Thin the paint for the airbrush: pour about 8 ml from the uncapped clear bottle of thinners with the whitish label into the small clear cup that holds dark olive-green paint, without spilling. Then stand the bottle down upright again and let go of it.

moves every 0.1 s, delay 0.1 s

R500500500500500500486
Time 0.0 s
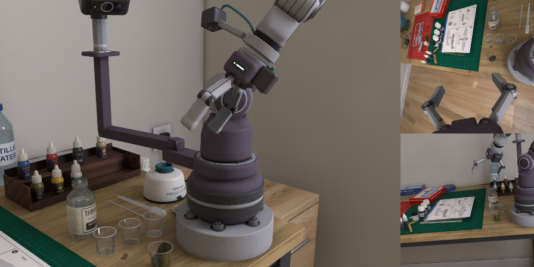C516 R499537380441581495530528591092e538497428

R496502504
R490505510501502499500
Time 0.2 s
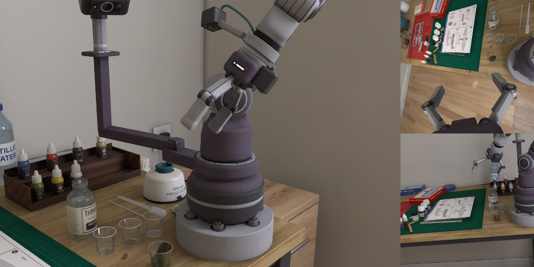C516 R498537380441581495530528591092e538497428

R479509519502503498500
R468513528503505498500
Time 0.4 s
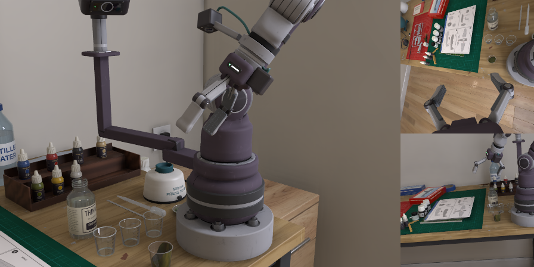C516 R496539383442581496532527591081e538497429

R460517536504507497500
R456519541504508497500
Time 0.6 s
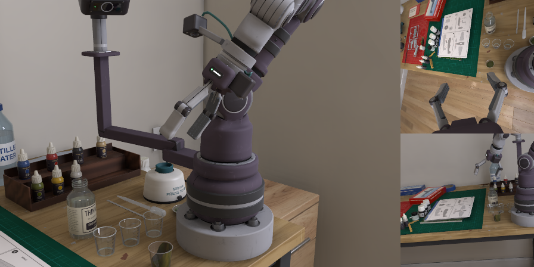C516 R489541388443582500535525590078e539497430

R454520543505508497500
R453521544505508497500
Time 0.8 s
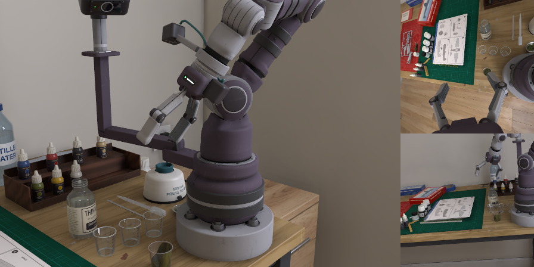C516 R482545395445584504540522589078e538497428

R453522544505509496500
R453523545505510496500
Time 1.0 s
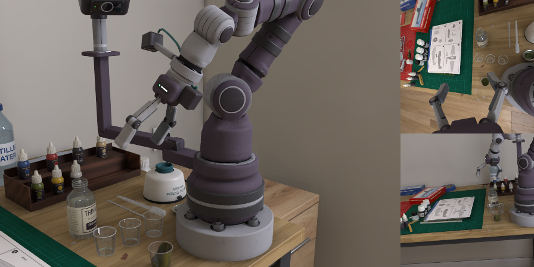C516 R474548402448585509545518588078e536495425

R454524544506510496500
R455527544506510496500e431479495
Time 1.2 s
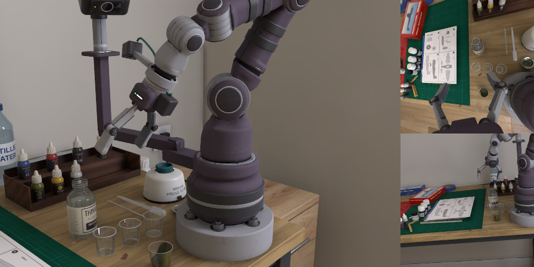C516 R466552409451586514550514585078e528491421

R457531541507511496500
R461535538508512496500
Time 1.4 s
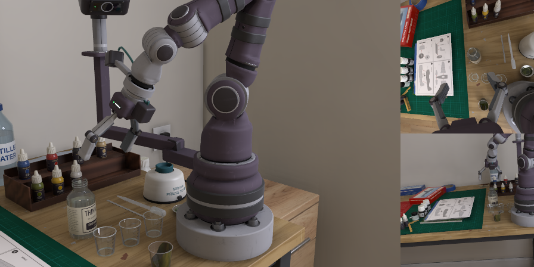C516 R458557416454587520555510583078e515488421

R469535530508512496500
R479531522507510496500
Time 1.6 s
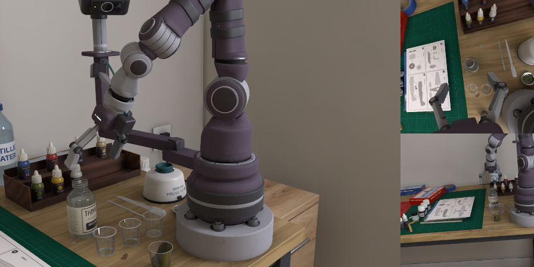C516 R453563422459587527561505579078e500488424

R488522513505507498500
R495512506503504499500
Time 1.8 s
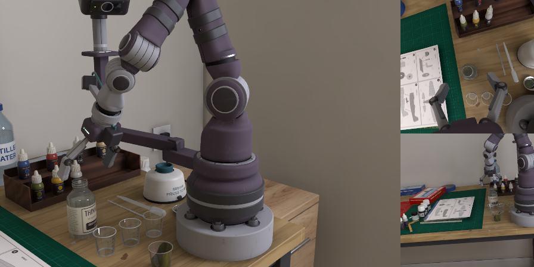C516 R450568425462587532565501576078e492491425

R498505502
hold
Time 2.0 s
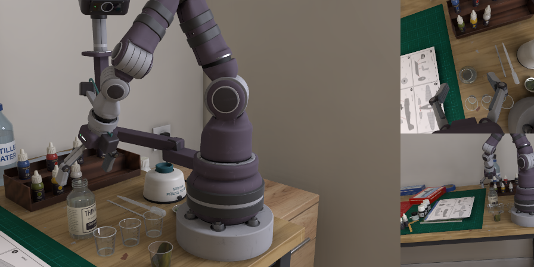C516 R450569425463587533566500575078e490492425

hold
hold
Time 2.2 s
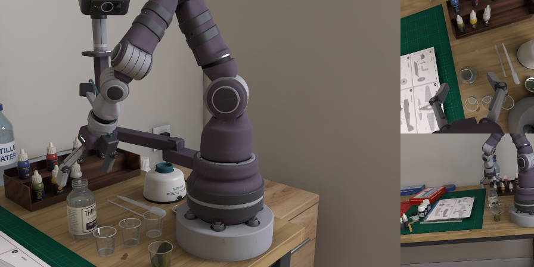C516 R450569425463587533566500575078e490492425

R499507501
R499514503500500500503
R497524505500500500503
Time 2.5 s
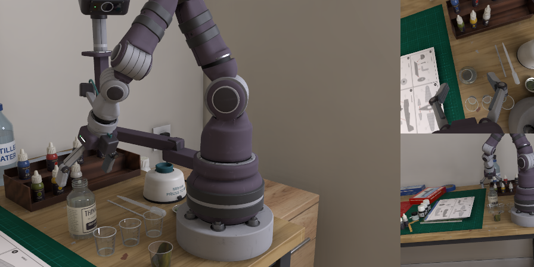C516 R449570426462587533566500575078e488493425

R496530506500500500492
R495531506
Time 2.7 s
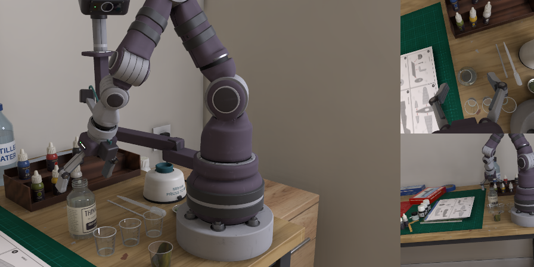C516 R449574427463587533566500575081e483495425

R496529505500500500487
R496524505
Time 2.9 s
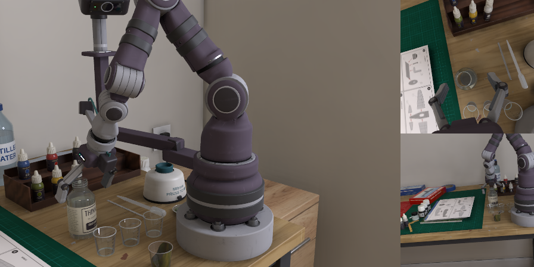C516 R448580427463587533566500575072e478499425

R496520503
R497513502
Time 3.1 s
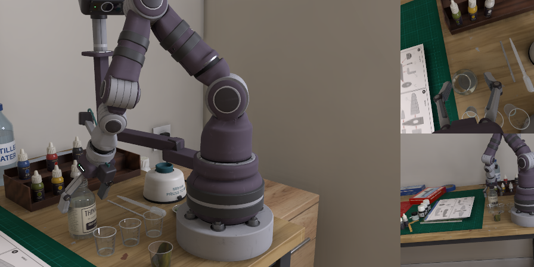C516 R447584428463587533567500575067e475502425

hold
hold
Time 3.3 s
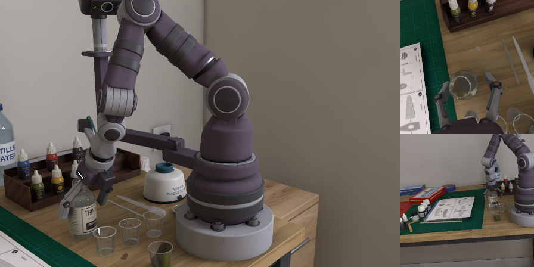C516 R447586429463587533566500575067e474503425

R500500500500500500468
hold
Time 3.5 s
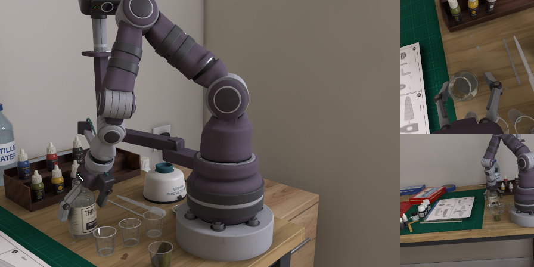C516 R447586429463587533566500575068e474503425

R500500500
hold
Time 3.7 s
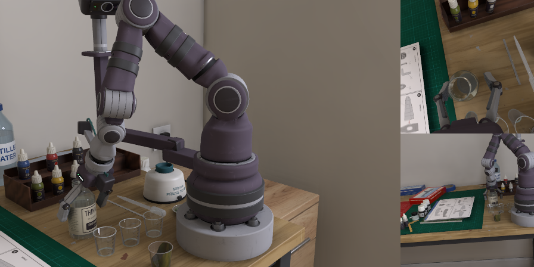C516 R447586429463587533566500575064e474503425

hold
hold
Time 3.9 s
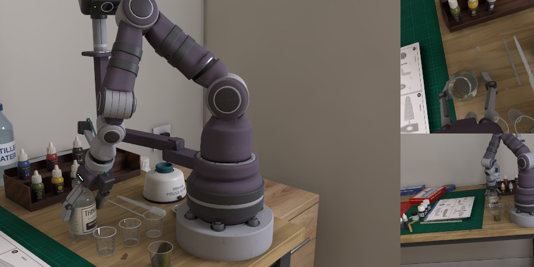C516 R447586429463587533566500575049e474503425

hold
hold
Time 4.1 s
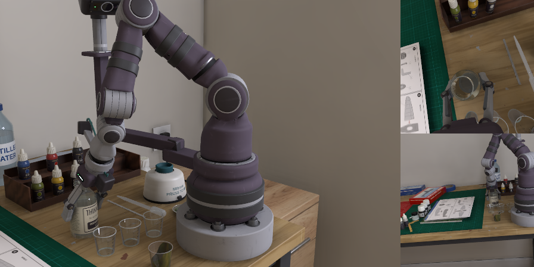C516 R447586429463587533566500575048e474503425

hold
R500497500
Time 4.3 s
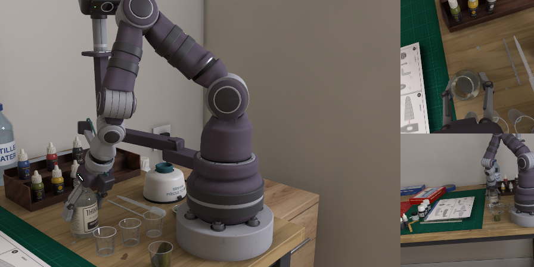C516 R447586429463587533566500575048e474503425

R500492500
R500484500
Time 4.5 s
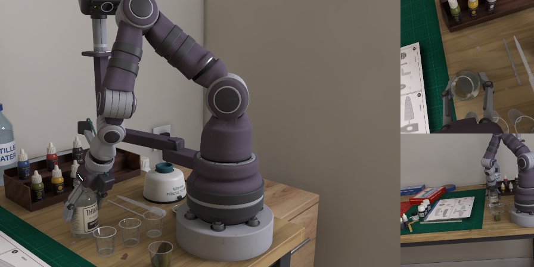C516 R447586429463587533566500575048e475503425

R499478500
R500476500
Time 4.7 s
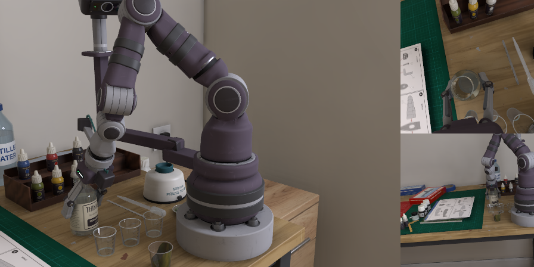C516 R447583429463587533566500575048e477500425

R500479500
R500486501
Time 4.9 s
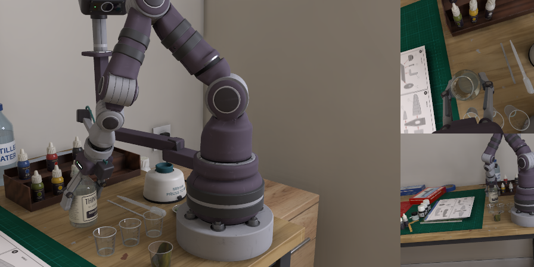C516 R447579429463587533566500575048e481497425

hold
R500498500
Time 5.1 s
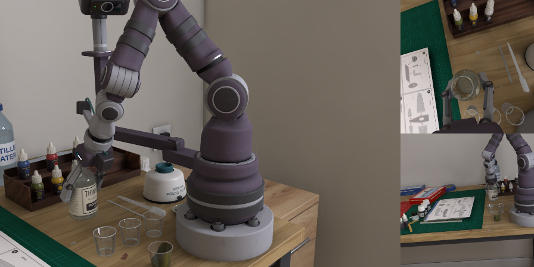C516 R447577429463587533566500575048e482496426

hold
hold
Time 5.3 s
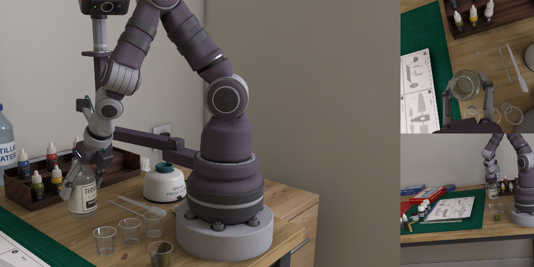C516 R447576429463587533566500575048e482496425

hold
R505494497500501499500
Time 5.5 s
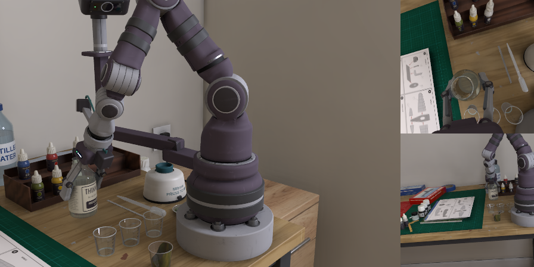C516 R447577429463587533566500575048e482496425

R511488493500502497500
R523482485499503491500
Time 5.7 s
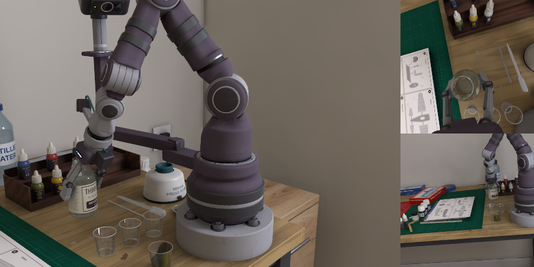C516 R448576428463587534567500574048e484495425

R534482479499505486500
R542485474498506481500
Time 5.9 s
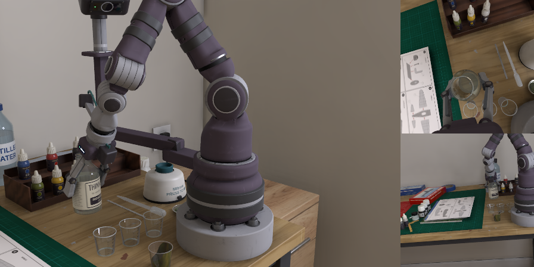C516 R451573426468589534568497573048e488492424

R544489473498506478500
R544494472498506477500
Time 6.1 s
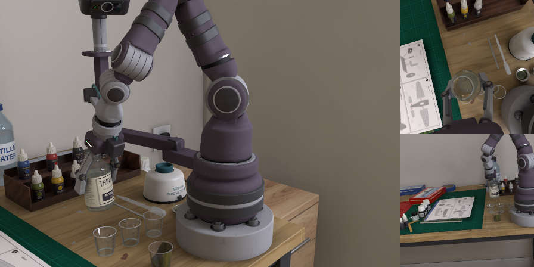C516 R459570421479592534570490571048e491491423

R543498472497506476500
R542500473497506476500
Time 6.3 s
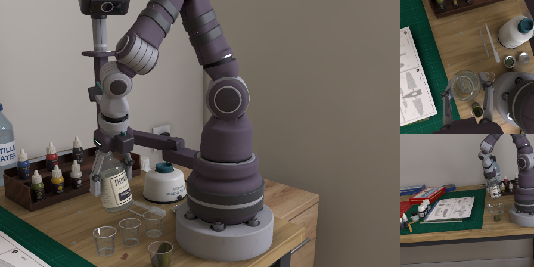C516 R466569417492594533570482569048e492491422

R540502475496506476500e487506500
R538503476496506476500
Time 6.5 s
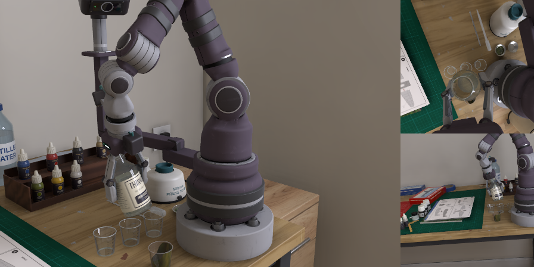C516 R473569412506595532570473567048e490492421

R536506477495505476500
R534508478495505477500
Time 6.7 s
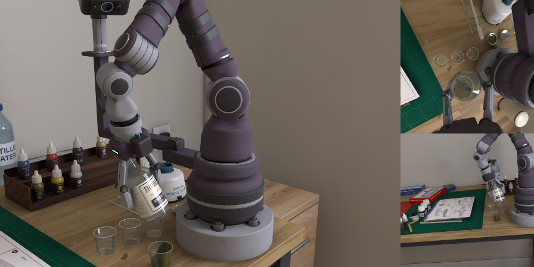C516 R479570408519594529568466565048e487493421

R533509479494505477500
R531510481494505477500
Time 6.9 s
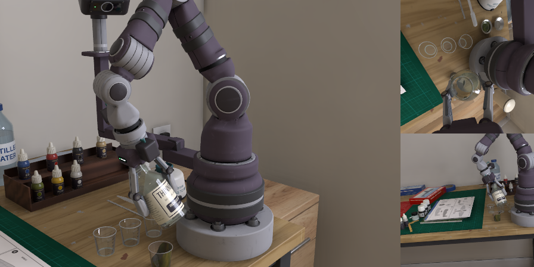C516 R485571405532591526564459565048e483496421

R528511482494505477500
R525513483494505477500
